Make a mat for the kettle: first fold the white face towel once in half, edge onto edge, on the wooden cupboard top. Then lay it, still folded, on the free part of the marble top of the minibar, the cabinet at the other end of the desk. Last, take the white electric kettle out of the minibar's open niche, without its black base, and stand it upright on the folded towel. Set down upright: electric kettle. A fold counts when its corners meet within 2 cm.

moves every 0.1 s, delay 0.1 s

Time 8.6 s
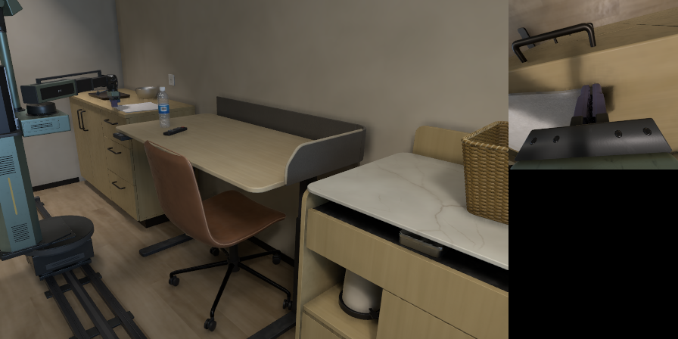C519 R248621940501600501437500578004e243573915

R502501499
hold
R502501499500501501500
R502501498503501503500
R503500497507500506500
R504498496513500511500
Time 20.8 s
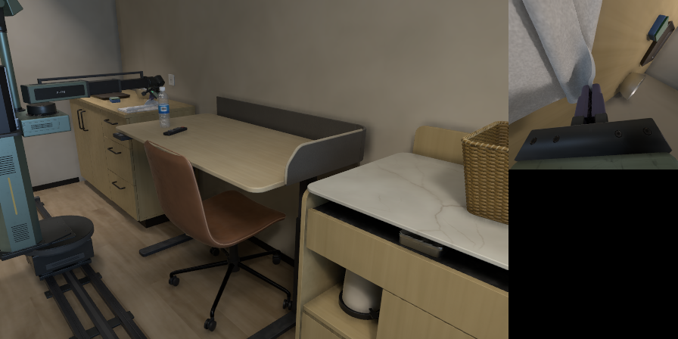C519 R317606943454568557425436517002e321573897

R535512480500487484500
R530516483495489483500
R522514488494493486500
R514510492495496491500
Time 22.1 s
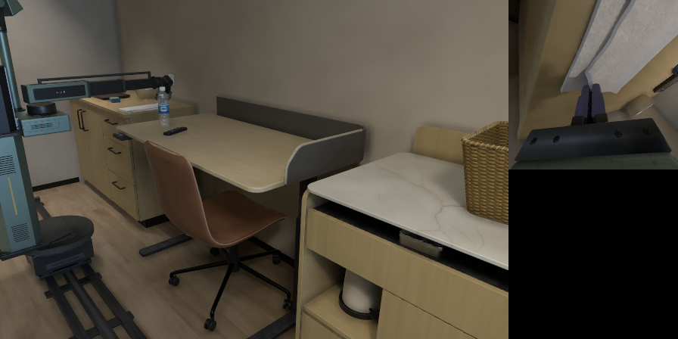C519 R336614933467585541407463503002e335573895

R511507498493500494500
R507505499495500496525
R503503499
R501501500
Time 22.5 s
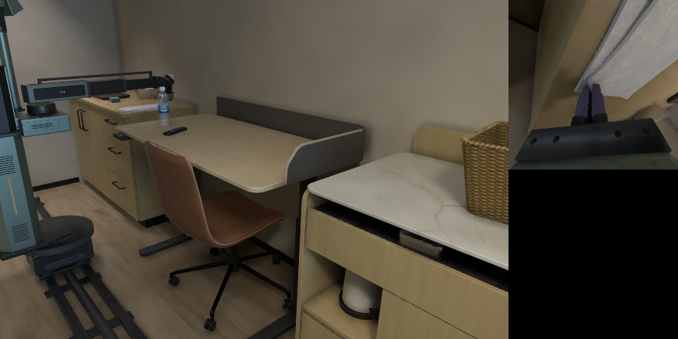C519 R340617932473591533405470506002e336573898

hold
hold
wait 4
R500499500
R500495500e500494500
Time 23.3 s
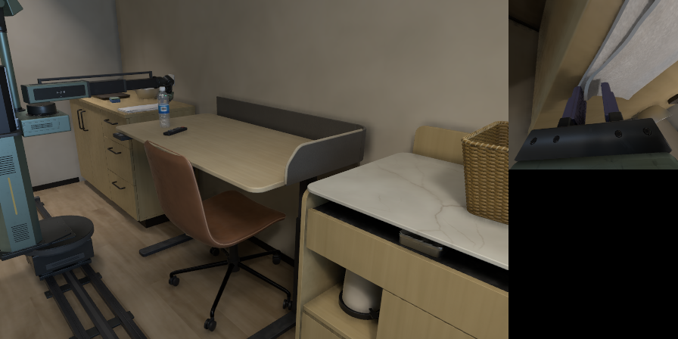C519 R340617932473591533405470506027e336573898

R500487500e500487500
R500479500e500481499
R500475500e501478499
R500475500e500478499
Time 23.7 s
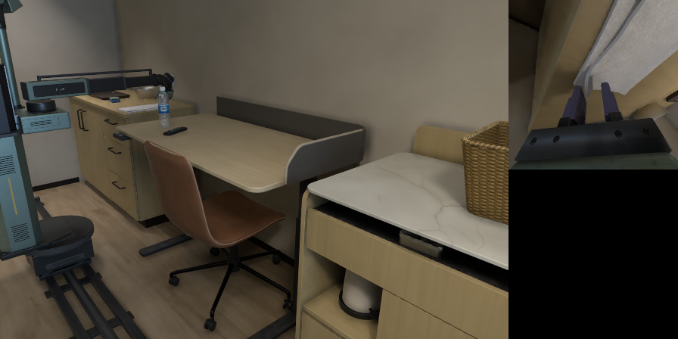C519 R340612932473591533405470506027e336568898

R500479500e499479501
R500486500e499486501
hold
hold
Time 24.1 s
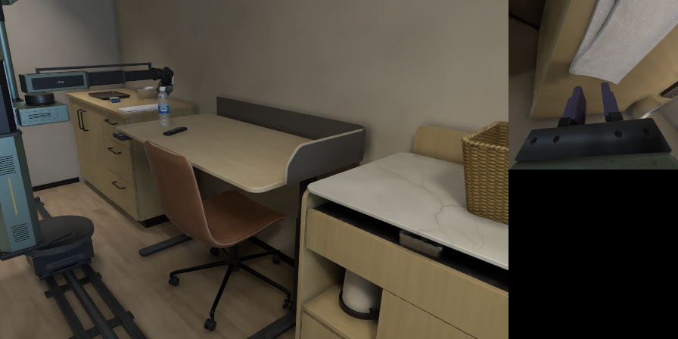C519 R340603932473591533405470506027e336559898

hold
hold
R494501497499505500500
R486501493498512501503
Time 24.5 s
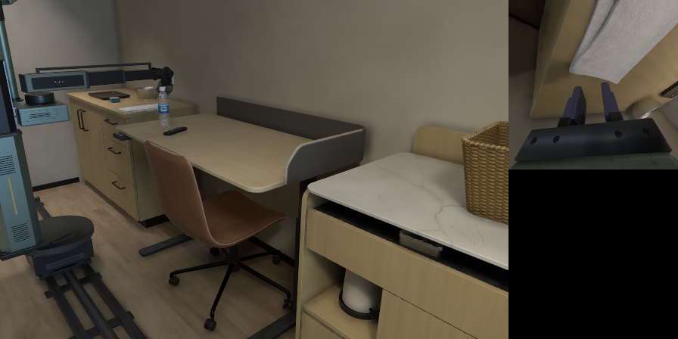C519 R340603932473591533405470506027e336559898

R476501487497521503500
R469502483495530504505
R464502481494536504500
R462502480493540505506
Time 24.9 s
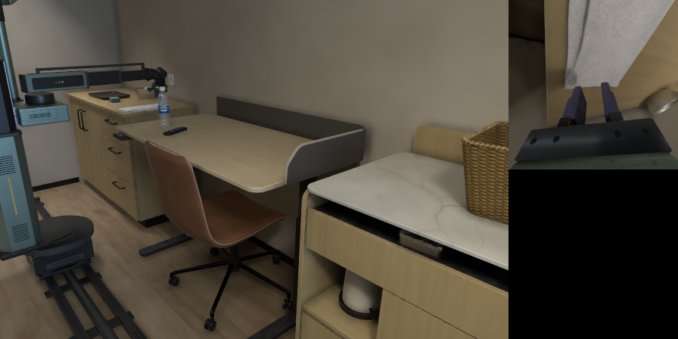C519 R328604926483592535416468543032e317559889

R462503479492542505500
R462504479492544505500
R463504479493545506500
R462504479493545506504
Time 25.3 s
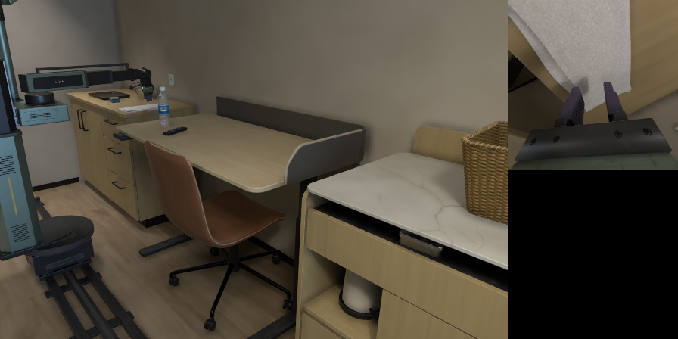C519 R314605918496595532456470585034e300559883

R461504479492545506500
R461504478492545506500
R462503477493543506500
R462502478493540505503
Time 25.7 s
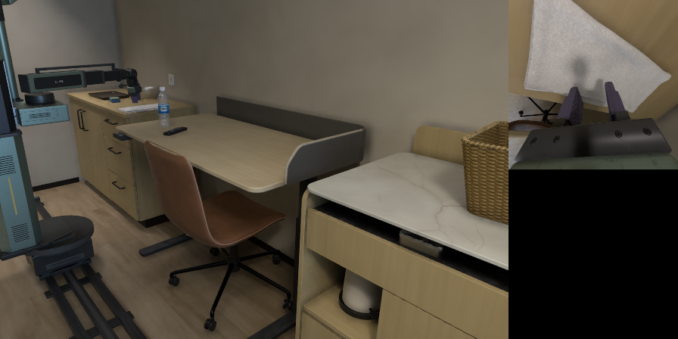C519 R296607908506598520524480595038e280559877

R464502480494534504500
R469501484495528504500
R478501488496520503500
R486501493498512502500
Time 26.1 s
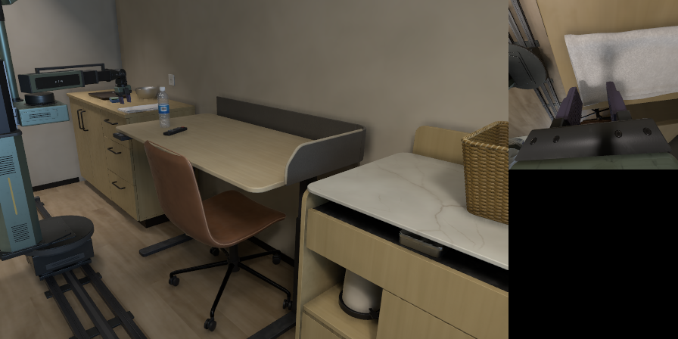C519 R280607898507600506573491568041e264559873

R493500497
R498500499499501501500
hold
hold
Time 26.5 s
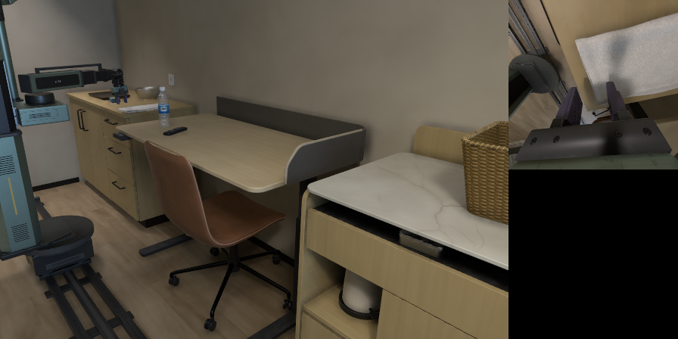C519 R277607897506600504578493562041e263559873

hold
hold
R500502500
R500509500e500509499
R500517500e500517499
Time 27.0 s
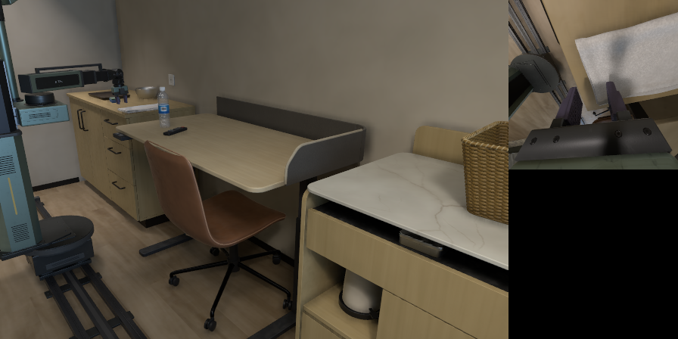C519 R277608897506600504578493563041e263559873

R500524500e500521500
R500525500e500522500
R500524500e500522500
R500519500e500519499
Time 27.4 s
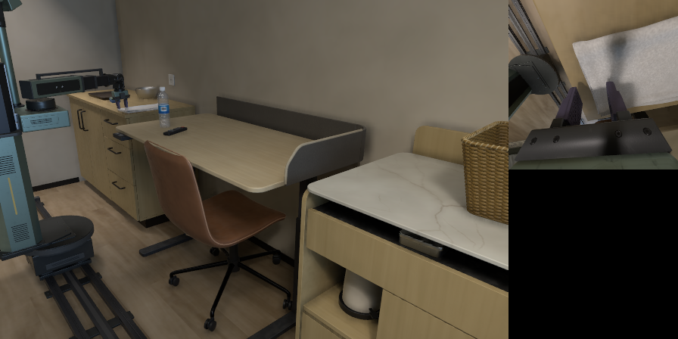C519 R277618897506600504578493563041e263570873

hold
hold
R501502501
hold
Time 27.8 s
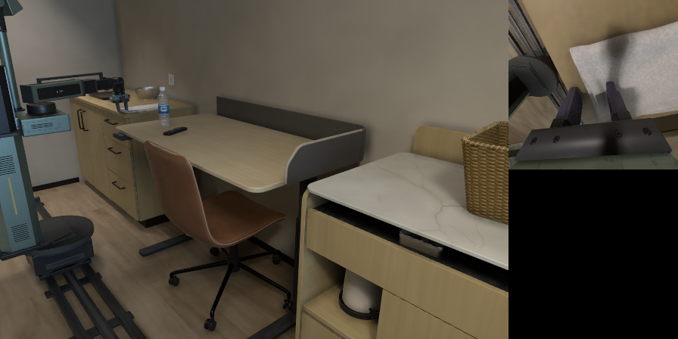C519 R277621897506600505578492563041e263572872

hold
hold
hold
R501501501499500501488
R502501502499500501477
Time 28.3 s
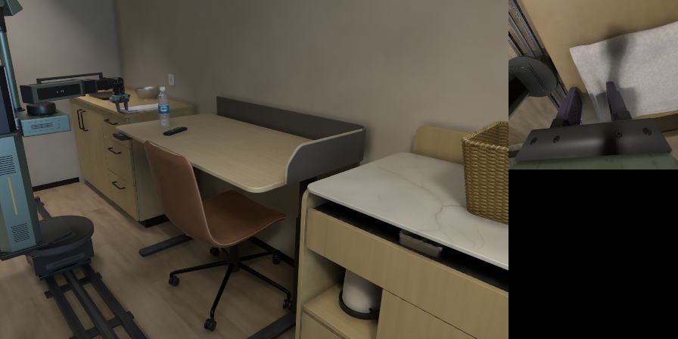C519 R277621897507600505578492563041e263573872

R503501503
R505501504499500501468
R504501504
R502501502498500501490
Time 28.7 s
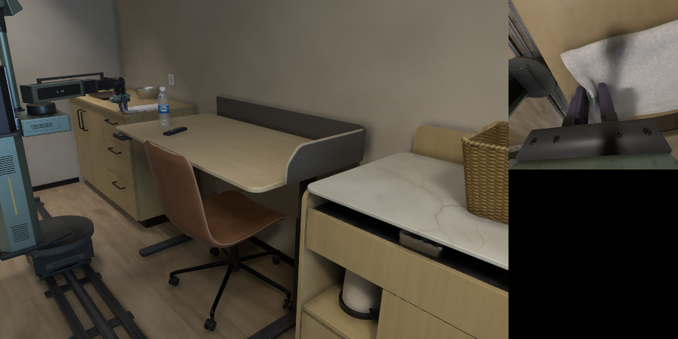C519 R279621899507600506578491562011e264572874

R503502503499500501494
R504502504499500502495
R504502504499500502495
R505502505499500501500
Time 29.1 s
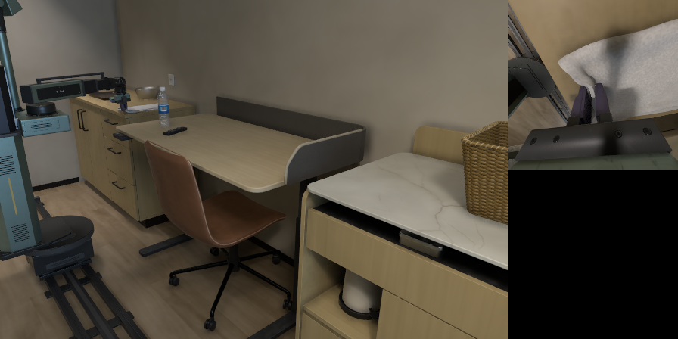C519 R280621899506600506578492563008e265573874

hold
hold
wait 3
R504501504502499497500
R505500504506498493500
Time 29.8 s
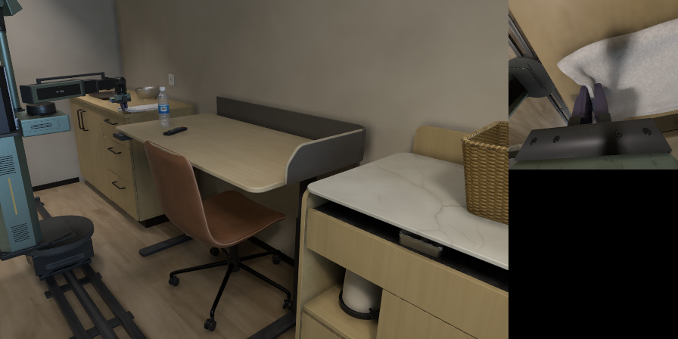C519 R280621899506600505578492563008e266573875

R505496504510498487500
R505491504514497483500
R504485504517495481500
R505480505518494480500
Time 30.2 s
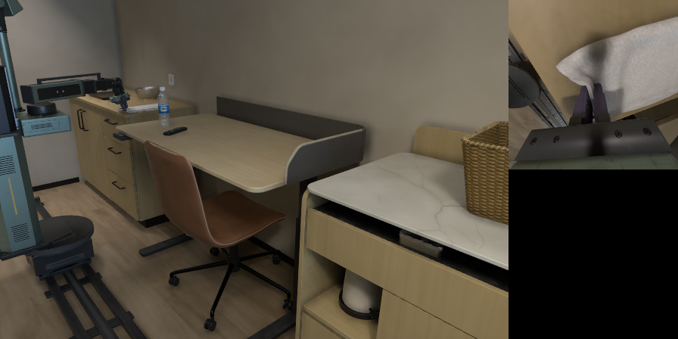C519 R282618901526594524570465562006e257573865

R509477507519491482500
R512475509519487484500
R514473511519485484500
R515470512519485485500
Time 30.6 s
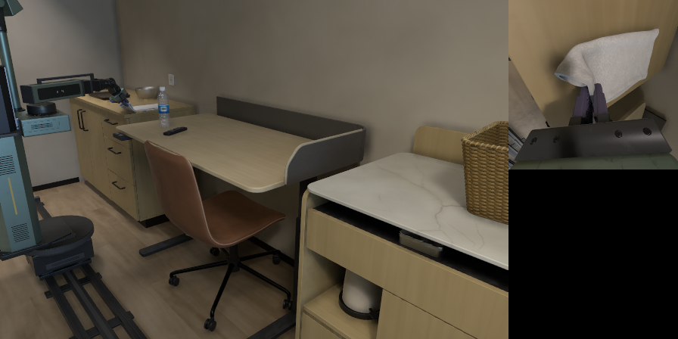C519 R285610904541577549551436558006e254573857

R516468513520484486500
R517466514521484488500
R519464515522484490500
R520462516523485490500
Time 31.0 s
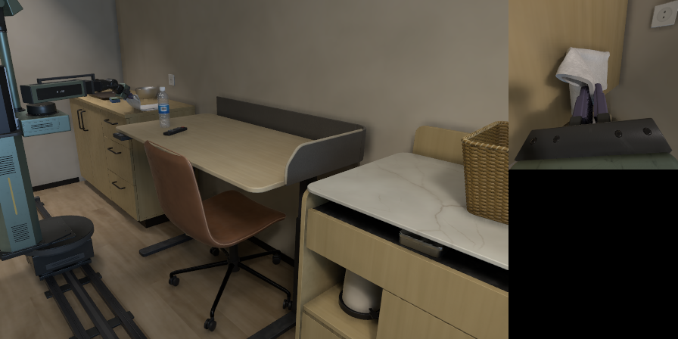C519 R292597910538550577524414545006e260573850

R521460515523486491500
R520458515524487491500
R519454514526490492500
R518452514528492494500
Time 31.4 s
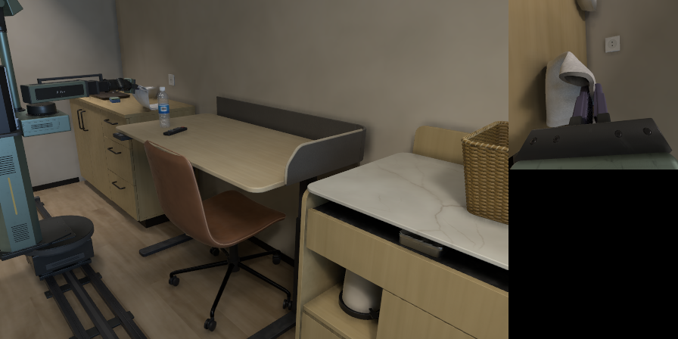C519 R301579917522513597504401512006e276573851

R516451512528493494500
R513451509529495494500
R507451504530497495500
R501452500529499496500
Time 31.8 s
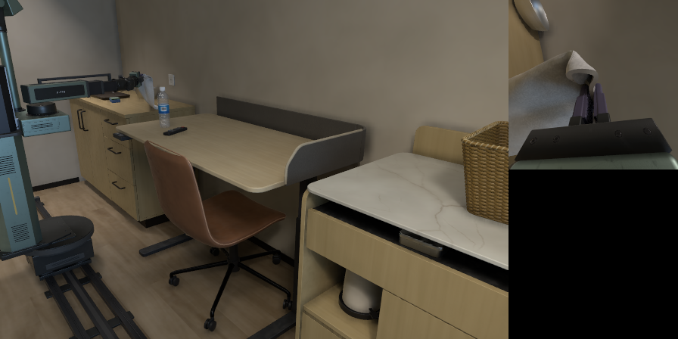C519 R307559922512472595497404472006e285573857

R498458497527500496500
R497465496524501497500
R498476497518500498500
R499485498512500498500
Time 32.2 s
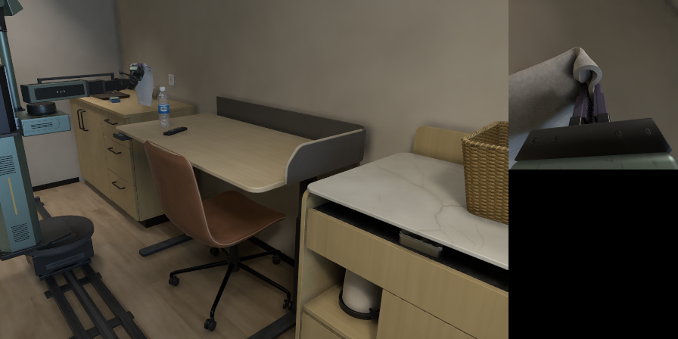C519 R306544921510443581493418443006e286572862

R500492499507500499500
hold
hold
hold
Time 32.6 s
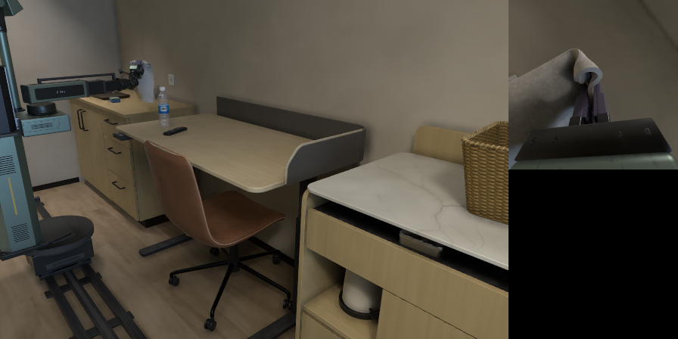C519 R306540921509434575492425435006e286573865

hold
R500498500
R500494500e500494500
R500488500e500488500
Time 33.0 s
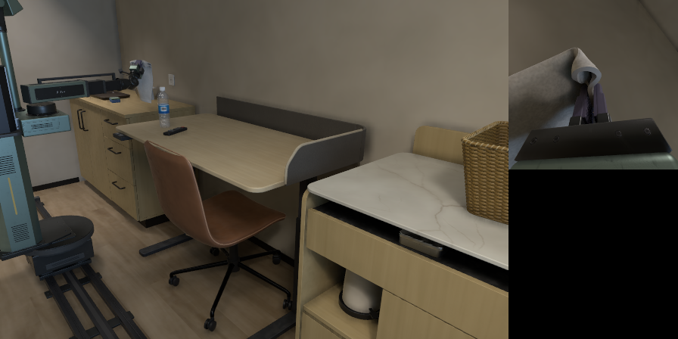C519 R306540921509434575492425434006e286572865

R500482500e500483500
R500476500e500480501
R500472499e500478502
R500472500e500478502
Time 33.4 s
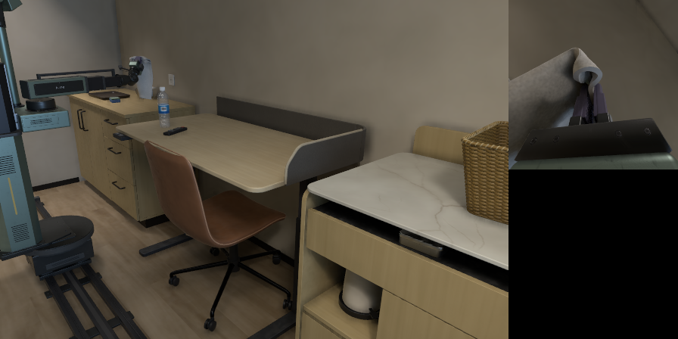C519 R306533921509434574492425434006e286565865

R500473500e500479502
R500474500e500479501
R500473500e500479501
R500474500e500479501
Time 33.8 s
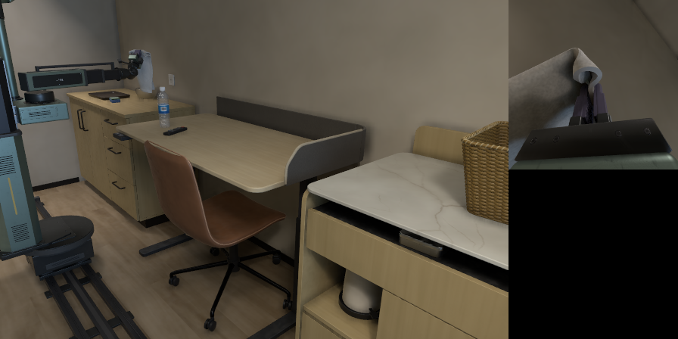C519 R306522921509432573492426433006e286555865

R500474500e500479501
R500475500e500479500
R500474500e500479501
R500474499e500479500
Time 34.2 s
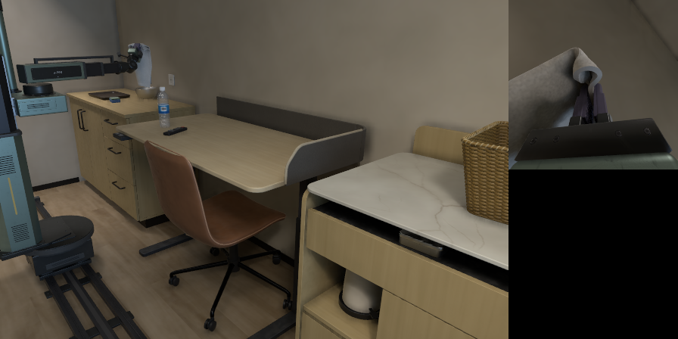C519 R306512921509433573492426433006e286545866

R500474500e500479501
R500475500e500479501
R500478500e499479499
R500483500499500500500e499481498
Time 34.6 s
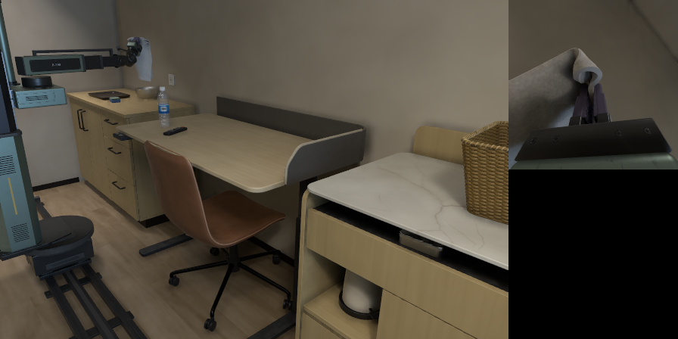C519 R306502921509433573492426433006e286535865

R500490500e500489499
hold
hold
hold
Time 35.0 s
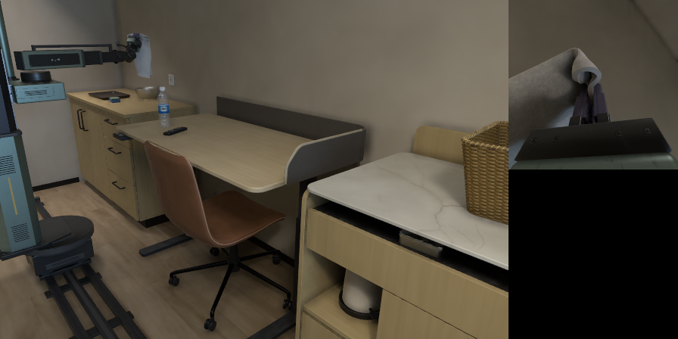C519 R306498921509434574492425434006e286530865

hold
hold
hold
hold
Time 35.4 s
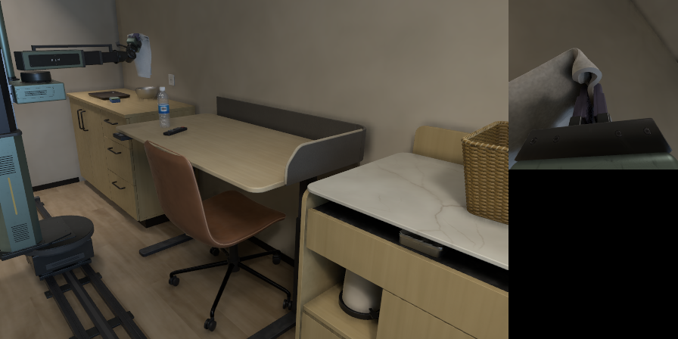C519 R306498921509434574492425434006e286530865

hold
hold
B500496500
B500490500
